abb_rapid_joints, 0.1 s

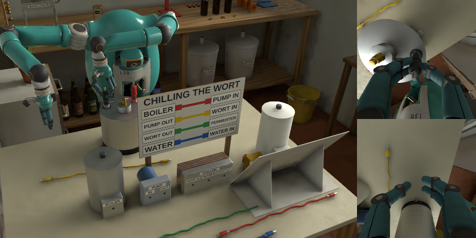R joints 79 98 -79 104 -78 77 18, 391 -453 973, 0 0 -100, -100 -9 0, 21, tips 0 -20 146, 12 19 147, -12 18 146. L joints 114 2 -73 66 -77 93 -42, 343 -196 1040, -2 5 -100, -64 -76 -2, 14, tips 0 16 144, 12 -15 146, -12 -16 146. Torso joints 487. Base. Camera 1815 -509 1877, -76 35 -55, 40 91 2
T_ROB_R: MoveAbsJ [78.9,98.2,-79.3,104.4,-78.3,77.1,17.6], vmax, fine, tool0;
T_ROB_R: g_MoveTo 21.1;
T_ROB_R: Set_thumb [0.0,-19.9,145.5];
T_ROB_R: Set_index [11.5,18.5,147.0];
T_ROB_R: Set_middle [-11.5,18.1,146.2];
T_ROB_L: MoveAbsJ [113.8,2.0,-72.9,66.0,-77.4,93.3,-42.5], vmax, fine, tool0;
T_ROB_L: g_MoveTo 14.2;
T_ROB_L: Set_thumb [0.0,15.6,144.4];
T_ROB_L: Set_index [11.5,-15.5,145.8];
T_ROB_L: Set_middle [-11.5,-16.0,145.6];
Set_torso [486.6];
Set_base [0.0,0.0,0.0];

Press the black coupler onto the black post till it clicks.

T_ROB_R: MoveAbsJ [79.0,98.3,-79.2,104.6,-78.4,77.2,17.7], vmax, fine, tool0;
T_ROB_R: g_MoveTo 21.2;
T_ROB_R: Set_thumb [0.0,-20.1,145.5];
T_ROB_R: Set_index [11.5,18.6,146.9];
T_ROB_R: Set_middle [-11.5,18.2,146.2];
T_ROB_L: MoveAbsJ [114.1,2.4,-72.7,66.4,-77.2,93.7,-42.3], vmax, fine, tool0;
T_ROB_L: g_MoveTo 0.4;
T_ROB_L: Set_thumb [0.0,-6.8,133.7];
T_ROB_L: Set_index [11.5,2.1,139.0];
T_ROB_L: Set_middle [-11.5,2.7,137.7];
